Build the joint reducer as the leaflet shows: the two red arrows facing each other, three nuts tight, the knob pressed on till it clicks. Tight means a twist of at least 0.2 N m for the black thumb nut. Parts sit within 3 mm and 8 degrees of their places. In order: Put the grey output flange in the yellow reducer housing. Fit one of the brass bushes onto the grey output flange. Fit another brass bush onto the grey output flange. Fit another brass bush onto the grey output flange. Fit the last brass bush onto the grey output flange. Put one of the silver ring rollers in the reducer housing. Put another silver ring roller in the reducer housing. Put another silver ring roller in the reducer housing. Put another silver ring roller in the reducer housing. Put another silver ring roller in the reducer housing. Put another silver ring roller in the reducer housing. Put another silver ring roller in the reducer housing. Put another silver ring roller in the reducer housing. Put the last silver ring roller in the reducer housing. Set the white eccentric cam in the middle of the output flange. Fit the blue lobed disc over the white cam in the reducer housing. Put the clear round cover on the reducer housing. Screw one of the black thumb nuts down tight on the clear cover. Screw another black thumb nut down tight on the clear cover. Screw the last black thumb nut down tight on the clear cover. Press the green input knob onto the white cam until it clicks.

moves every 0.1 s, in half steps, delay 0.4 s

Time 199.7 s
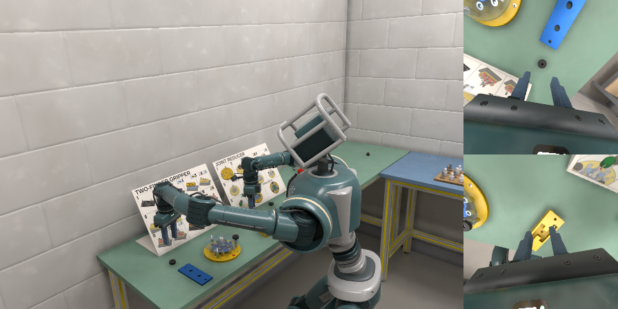C518 R511687629500600500513500599033e567644675 L427687565500600500457500410042e468624502

R541500586500402500500 L500530498500480500500
R541500584500402500500 L500524500500490500500
R541500582500404498500 L500516500
R539502581500408500500 L500508500
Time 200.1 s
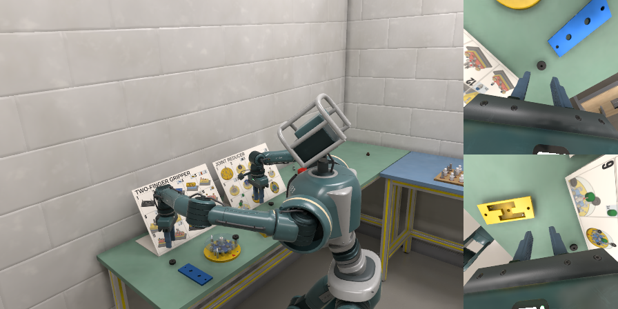C518 R521687649500600500441500581033e587643679 L427691565500600500489500401042e467625502

R537506577500412500500
R533516567500422498500
R528528557500434498500
R520534539500454500500
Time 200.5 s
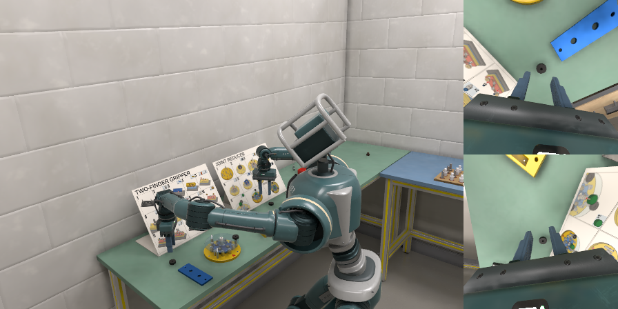C518 R530687668500600500402500521033e602642678 L427696565500600500496500400042e467627502

R509532520500476500500 L500500500
R502520506
R500506502
hold
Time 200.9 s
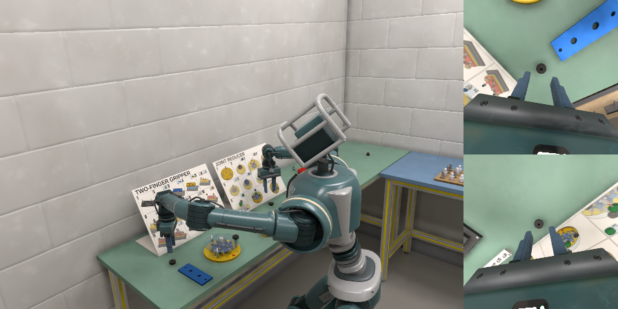C518 R536691682500600500406500467033e611641677 L427696565500600500496500400042e467627502

hold
hold
hold
hold
R500526500 L498526498500500500493e500506502
